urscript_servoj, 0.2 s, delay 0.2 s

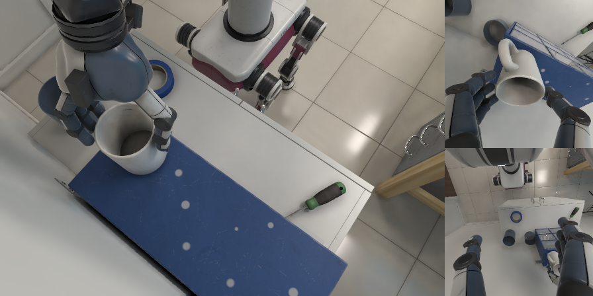R joints 170 -7 63 49 -16 -114 -34, 385 56 585, 0 0 -100, 0 100 0, 126, tips 0 -75 145, 23 74 147, 0 74 147, -23 74 147. L joints 141 15 42 48 -50 -82 -51, 731 258 390, 28 11 -95, -36 93 0, 84, tips 0 52 145, 23 -47 147, 0 -50 147, -23 -42 147. Torso joints 170. Camera 774 461 776, -25 -21 -95, -60 80 -2
servoj([2.9596, -0.1304, 1.1073, 0.8601, -0.2829, -1.9898, -0.5935]) # right
rq_move(0) # right
set_thumb([0.000, -0.075, 0.145]) # right
set_index([0.023, 0.074, 0.147]) # right
set_middle([0.000, 0.074, 0.147]) # right
set_ring([-0.023, 0.074, 0.147]) # right
servoj([2.4625, 0.2632, 0.7373, 0.8300, -0.8782, -1.4376, -0.8867]) # left
rq_move(85) # left
set_thumb([0.000, 0.052, 0.145]) # left
set_index([0.023, -0.047, 0.147]) # left
set_middle([0.000, -0.050, 0.147]) # left
set_ring([-0.023, -0.042, 0.147]) # left
set_torso([0.170])

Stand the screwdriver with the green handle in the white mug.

servoj([2.9594, -0.1309, 1.1073, 0.8593, -0.2828, -1.9900, -0.5935]) # right
servoj([2.4695, 0.2199, 0.7431, 0.7069, -0.8529, -1.5273, -0.9411]) # left
rq_move(45) # left
set_thumb([0.000, 0.062, 0.145]) # left
set_index([0.023, -0.060, 0.147]) # left
set_middle([0.000, -0.060, 0.147]) # left
set_ring([-0.023, -0.060, 0.147]) # left
